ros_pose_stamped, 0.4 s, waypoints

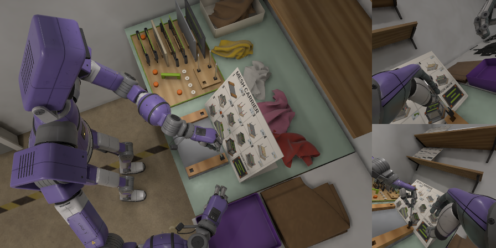R 516 -260 235, 14 53 -84, 60 63 50, 34, tips 15 23 124, 24 71 125, 6 71 125, -10 40 66. L 543 -61 160, 40 -26 -88, -90 9 -44, 0, tips 15 -42 124, 24 -56 126, 6 -50 124, -10 -40 63. Base. Camera 454 -413 1414, -2 35 -94, 100 -8 -5
right_pose: {position: {x: 0.5163, y: -0.2602, z: 0.2349}, orientation: {x: -0.324, y: -0.902, z: -0.285, w: 0.024}}
right_gripper: {position: 0.0336}
right_thumb: {thumb_x: 0.0152, thumb_y: 0.0226, thumb_z: 0.1240}
right_index: {index_x: 0.0236, index_y: 0.0710, index_z: 0.1253}
right_middle: {middle_x: 0.0061, middle_y: 0.0713, middle_z: 0.1253}
right_ring: {ring_x: -0.0101, ring_y: 0.0403, ring_z: 0.0659}
left_pose: {position: {x: 0.5430, y: -0.0609, z: 0.1602}, orientation: {x: -0.631, y: 0.736, z: -0.235, w: 0.071}}
left_gripper: {position: 0.0000}
left_thumb: {thumb_x: 0.0151, thumb_y: -0.0424, thumb_z: 0.1241}
left_index: {index_x: 0.0239, index_y: -0.0556, index_z: 0.1256}
left_middle: {middle_x: 0.0059, middle_y: -0.0504, middle_z: 0.1244}
left_ring: {ring_x: -0.0101, ring_y: -0.0404, ring_z: 0.0628}
base: {forward: 0.0000, left: 0.0000, turn_left: 0.000}

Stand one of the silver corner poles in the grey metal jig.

right_pose: {position: {x: 0.5165, y: -0.2602, z: 0.2354}, orientation: {x: -0.324, y: -0.902, z: -0.285, w: 0.024}}
right_gripper: {position: 0.0337}
right_thumb: {thumb_x: 0.0153, thumb_y: 0.0217, thumb_z: 0.1242}
right_index: {index_x: 0.0237, index_y: 0.0707, index_z: 0.1253}
right_middle: {middle_x: 0.0063, middle_y: 0.0709, middle_z: 0.1253}
right_ring: {ring_x: -0.0100, ring_y: 0.0405, ring_z: 0.0658}
left_pose: {position: {x: 0.5439, y: -0.0609, z: 0.1555}, orientation: {x: -0.631, y: 0.736, z: -0.235, w: 0.071}}
left_thumb: {thumb_x: 0.0155, thumb_y: -0.0439, thumb_z: 0.1236}
left_index: {index_x: 0.0236, index_y: -0.0530, index_z: 0.1252}
left_middle: {middle_x: 0.0061, middle_y: -0.0506, middle_z: 0.1246}
left_ring: {ring_x: -0.0101, ring_y: -0.0403, ring_z: 0.0633}
base: {forward: -0.0008, left: -0.0002, turn_left: 0.000}
